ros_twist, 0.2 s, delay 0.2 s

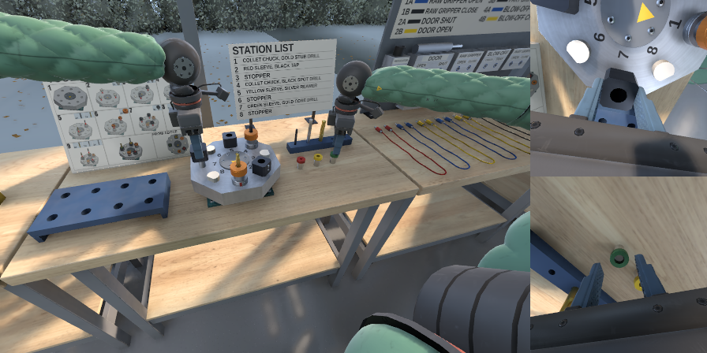R 589 -502 66, 0 0 -100, -80 60 0, 44. L 654 -80 133, 0 0 -100, -99 17 0, 42. Base. Camera 137 -40 457, 69 -31 -66, -41 -91 0

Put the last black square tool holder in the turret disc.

right_twist: {linear: {x: 0.000, y: 0.000, z: 0.000}, angular: {x: 0.00, y: 0.00, z: 0.00}}
right_gripper: {position: 0.044}
left_twist: {linear: {x: 0.000, y: 0.001, z: -0.023}, angular: {x: 0.00, y: 0.00, z: 0.00}}
left_gripper: {position: 0.032}
cmd_vel: {linear: {x: 0.000, y: 0.000}, angular: {z: 0.00}}
